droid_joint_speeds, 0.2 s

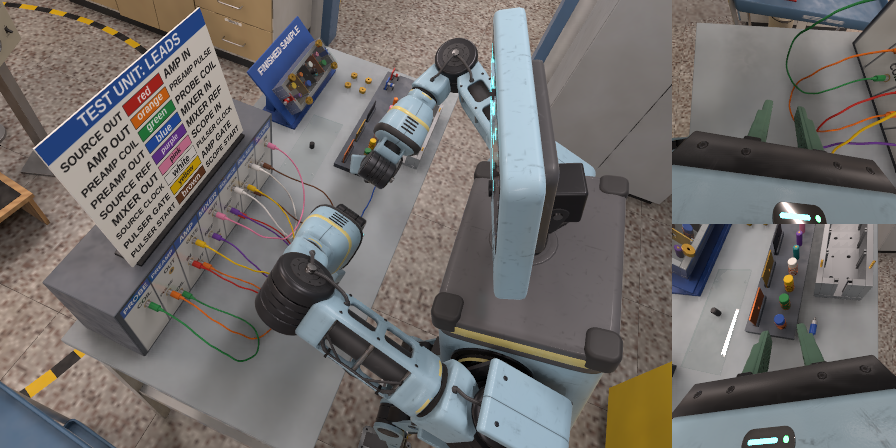R joints 127 47 -132 128 -121 102 -28, 411 -373 958, 24 -69 -68, -94 -35 2, 36. L joints 123 -2 -121 101 -88 102 -9, 414 96 960, 21 69 -69, 96 -30 0, 32. Torso joints 465. Base. Camera 256 486 1895, 14 -55 -82, -92 -38 10

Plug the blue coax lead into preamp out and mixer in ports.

[-0.12, 0.29, -0.06, -0.05, 0.08, 0.06, 0.35, 0.67, -0.23, -0.11, 0.02, -0.23, 0.34, 0.11, 0.55, 0.71, 0.000, 0.000, 0.000, 0.00]
